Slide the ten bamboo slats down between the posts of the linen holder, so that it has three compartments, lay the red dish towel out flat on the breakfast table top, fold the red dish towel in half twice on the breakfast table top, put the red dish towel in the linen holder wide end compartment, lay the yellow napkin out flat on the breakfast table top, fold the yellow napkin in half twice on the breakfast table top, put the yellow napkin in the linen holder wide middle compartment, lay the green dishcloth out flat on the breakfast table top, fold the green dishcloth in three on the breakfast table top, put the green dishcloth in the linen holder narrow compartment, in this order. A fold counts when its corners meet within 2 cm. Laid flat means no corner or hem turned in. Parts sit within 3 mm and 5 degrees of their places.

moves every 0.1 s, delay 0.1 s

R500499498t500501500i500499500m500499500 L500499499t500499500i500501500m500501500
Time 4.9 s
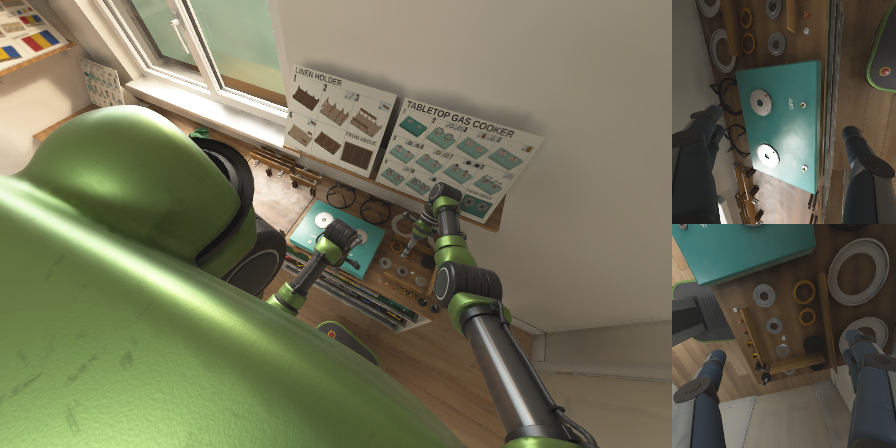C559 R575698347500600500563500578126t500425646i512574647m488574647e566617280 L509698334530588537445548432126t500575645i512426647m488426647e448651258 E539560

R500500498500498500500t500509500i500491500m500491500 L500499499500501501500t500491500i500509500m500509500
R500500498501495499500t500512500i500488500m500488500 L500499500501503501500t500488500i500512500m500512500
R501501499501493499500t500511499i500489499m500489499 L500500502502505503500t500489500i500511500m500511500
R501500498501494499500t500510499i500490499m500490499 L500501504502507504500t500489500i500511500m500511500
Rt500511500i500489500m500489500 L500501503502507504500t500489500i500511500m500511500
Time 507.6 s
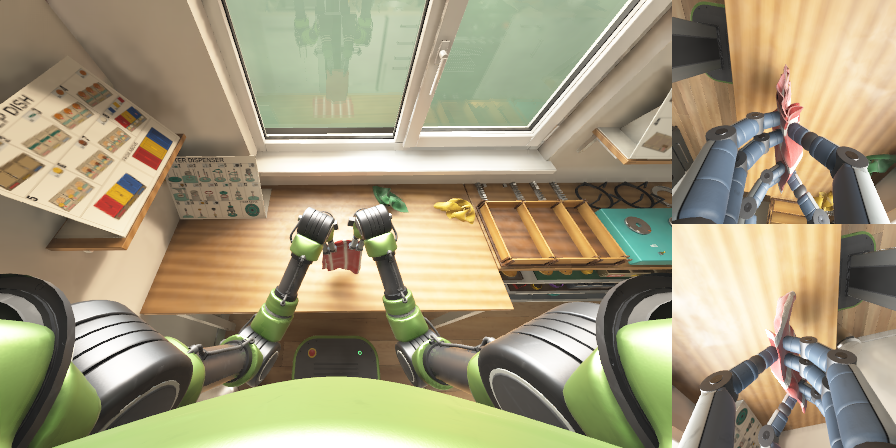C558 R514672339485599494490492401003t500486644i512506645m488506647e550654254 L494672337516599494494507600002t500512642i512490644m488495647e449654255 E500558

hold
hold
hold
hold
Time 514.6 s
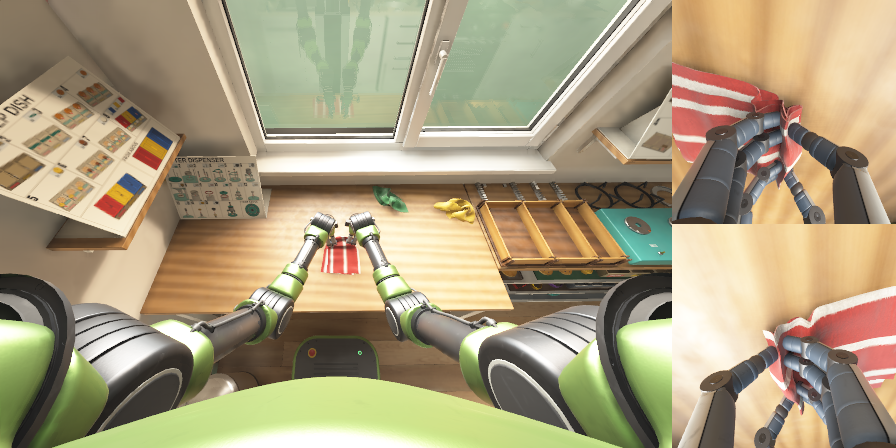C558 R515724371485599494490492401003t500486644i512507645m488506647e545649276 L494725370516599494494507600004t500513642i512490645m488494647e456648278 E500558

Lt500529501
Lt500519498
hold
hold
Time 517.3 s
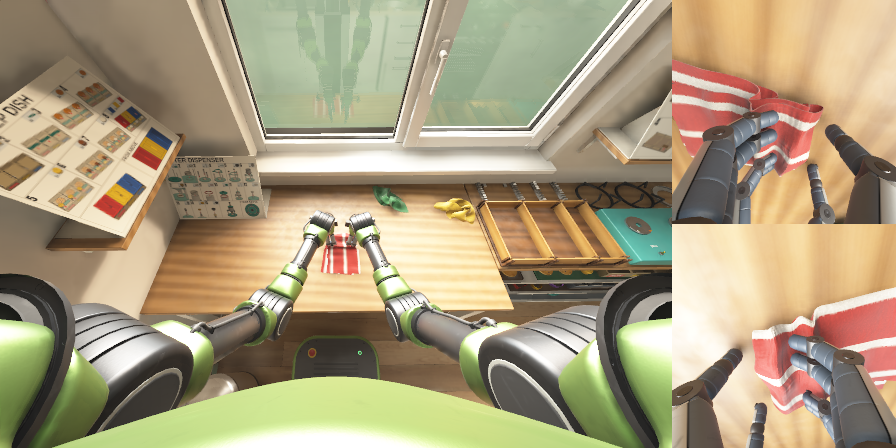C558 R515725371485599494490492401052t500445645i512514646m488514647e545649275 L494721370515599494494507600052t500555646i512485646m488486647e456648276 E500558

L499500518
L499507516
L499511511
L499514505
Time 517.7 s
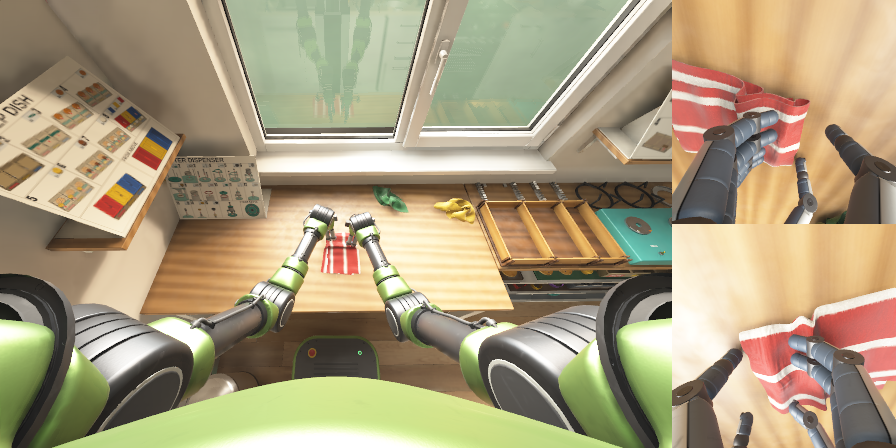C558 R515725371485599494490492401052t500445645i512513646m488514647e545649275 L494720375516599494494507600052t500555646i512485647m488486647e457646281 E500558

L499513501
L499512499
hold
L500505499
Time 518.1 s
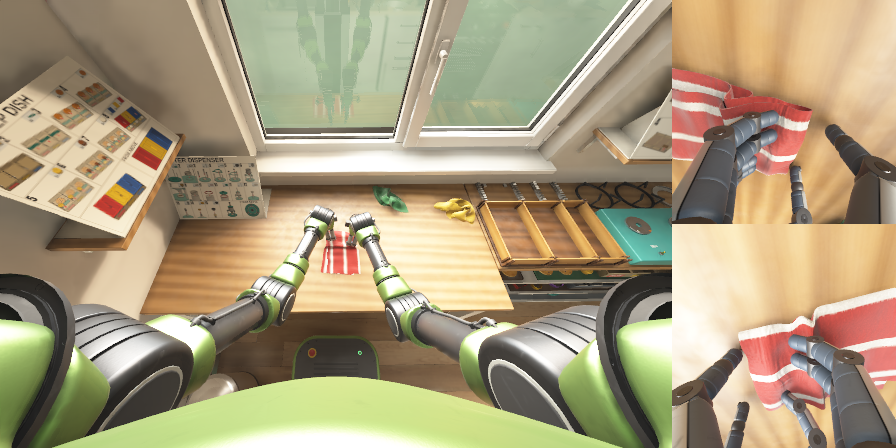C558 R515725371485599494490492401052t500445645i512513646m488514647e545649275 L493724377516599494494507600052t500555646i512486647m488486647e457645284 E500558

hold
hold
hold
L499497499
L498494500
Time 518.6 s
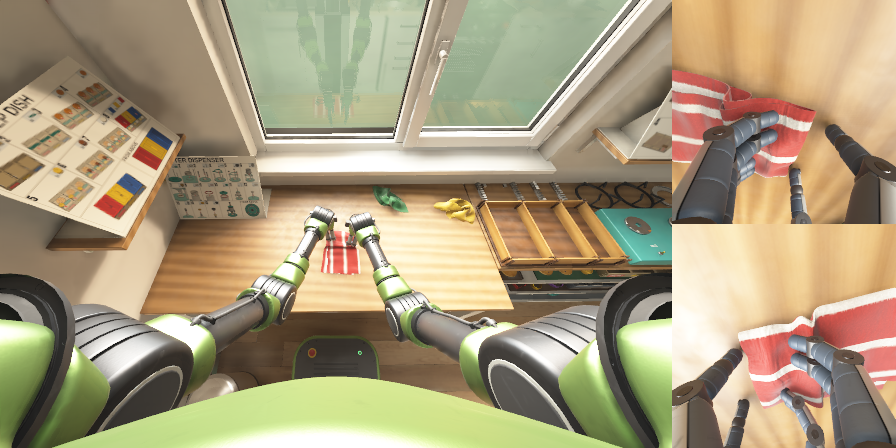C558 R515725371485599494490493401052t500445645i512513646m488514647e545649276 L493725377515599494494507600052t500555646i512486646m488486646e458644285 E500558

L499493503
L499495507
L500501507
L500506505
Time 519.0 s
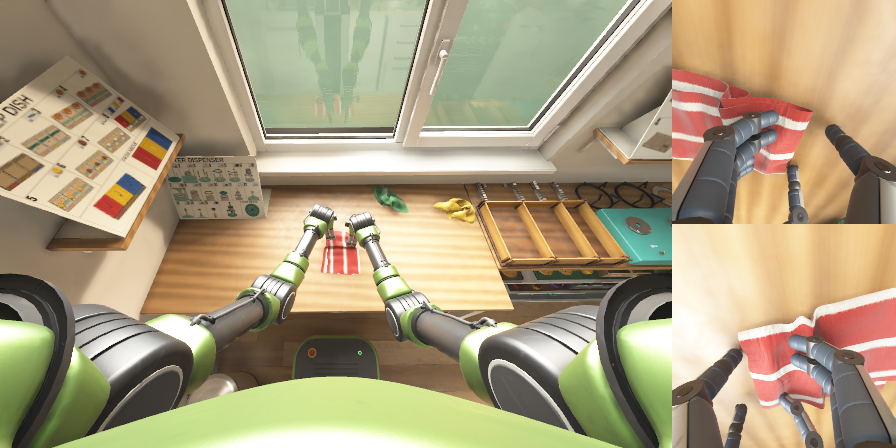C558 R515725371485599494490492401052t500445645i512513646m488514647e545649275 L493723378515599494494507600052t500555646i512485647m488486647e458644285 E500558

L500507502
hold
hold
hold
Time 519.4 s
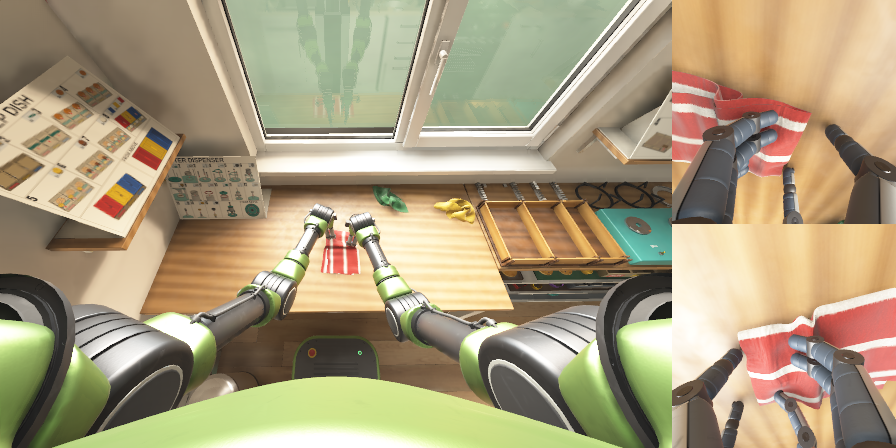C558 R515725371485599494490493401052t500445645i512513646m488514647e545649275 L493725379516599494494507600053t500555646i512485647m488486647e458643287 E500558

hold
Lt500490500i500504500m500503500
Lt500472500
Lt500477501i500503500
Lt500474497
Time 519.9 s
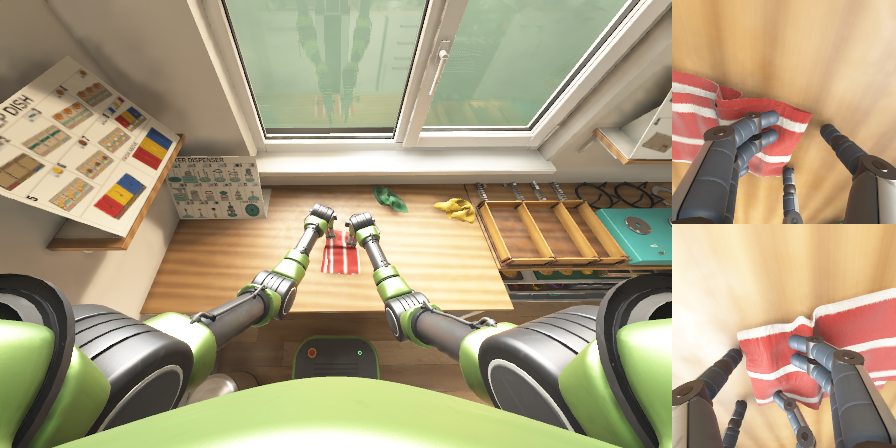C558 R515725371485599494490493401052t500445645i512513646m488514647e545649276 L493725380516599494494507600040t500544646i512487646m488487647e458643287 E500558

Lt500476495
Lt500477495
Lt500480495
Lt500481494
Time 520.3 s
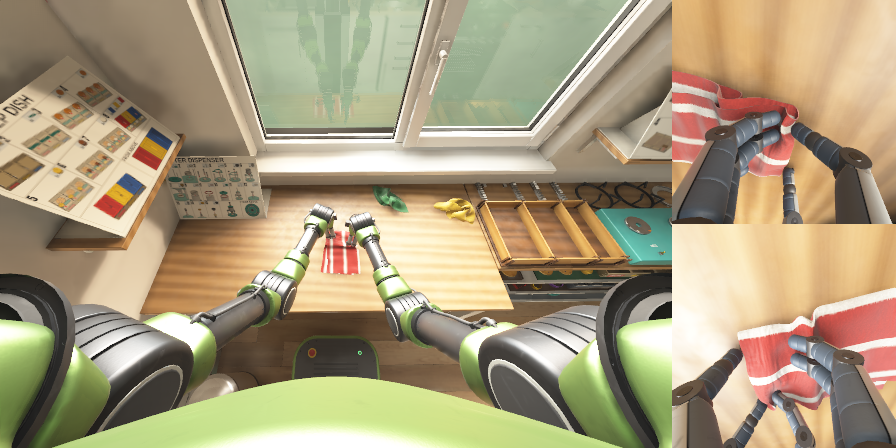C558 R515725371485599494490493401052t500445645i512513646m488514647e545649276 L493725380515599494494507600008t500513642i512488646m488488647e458643287 E500558

Lt500485495
hold
hold
hold
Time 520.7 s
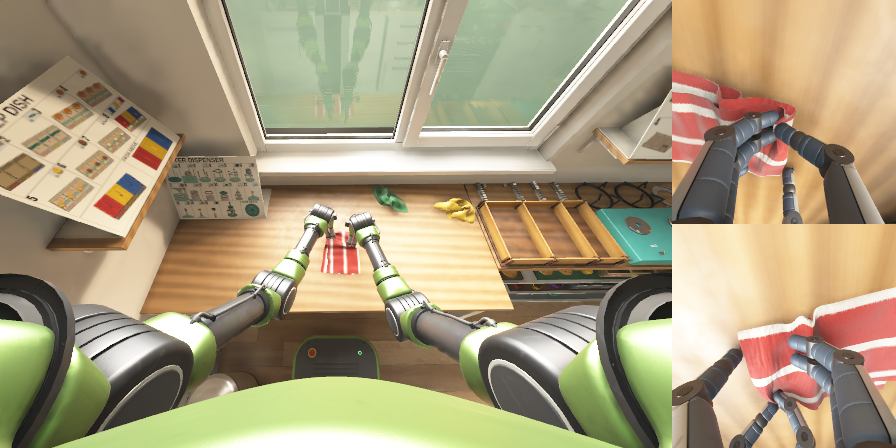C558 R515725371485599494490492401052t500445645i512513646m488514647e545649276 L493725380515599494494507600000t500498640i512486646m488485647e458643287 E500558

R501495498 L500500497
R502489498 L500498497
R504480498 L501494496
R506473499 L501490496
R509471499 L502485496
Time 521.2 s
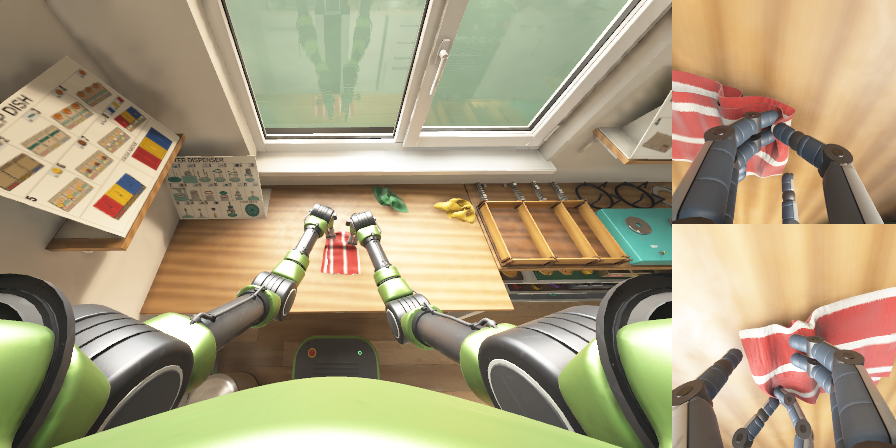C558 R516722370485599494490492401052t500445645i512514647m488514647e545649274 L493724379515599494494507600000t500497639i512485647m488485647e458643286 E500558

R514472499501500499500 L504482496
R519476499501501498500 L504480496
R523480498501501498500 L505479496
R526483497501501497500 L504479497
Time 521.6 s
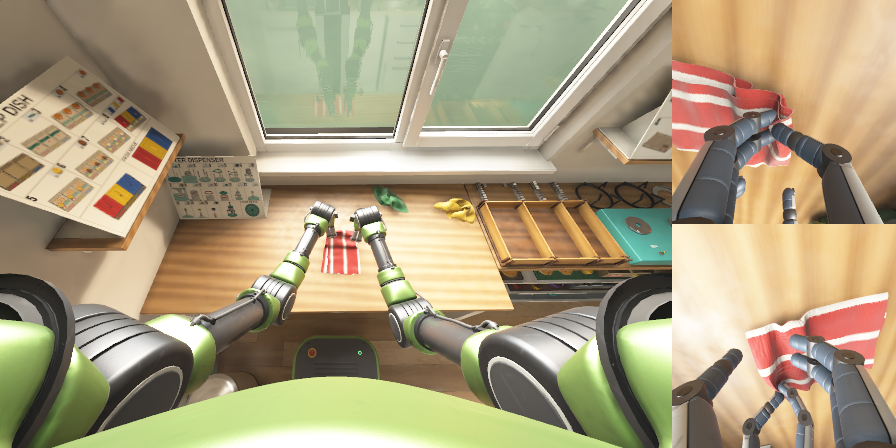C558 R520713370486599495489494401053t500445645i512514647m488514647e547650272 L494719378515599494494507600000t500496638i512485647m488485647e458645284 E500558

R528484497501501497500 L504480497
R529484496501501497500 L504480496
R529483496501501498500 L504480495
R529483496501501498500 L505479495
